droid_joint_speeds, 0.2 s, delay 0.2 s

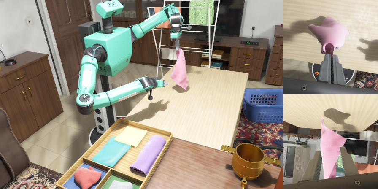R joints 57 56 -67 118 -70 35 -59, 524 -85 955, 16 90 -40, -96 5 -27, 35. L joints 122 40 -102 108 111 -89 68, 532 159 1123, 8 1 -100, 3 -100 0, 2. Torso joints 588. Base. Camera 1078 -1316 1668, -44 74 -51, 88 48 -7

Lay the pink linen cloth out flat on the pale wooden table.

[0.00, 0.00, 0.00, 0.00, 0.00, 0.00, 0.00, 0.68, 0.01, 0.00, 0.01, 0.01, 0.01, 0.00, 0.01, 1.00, 0.000, 0.000, 0.000, 0.00]
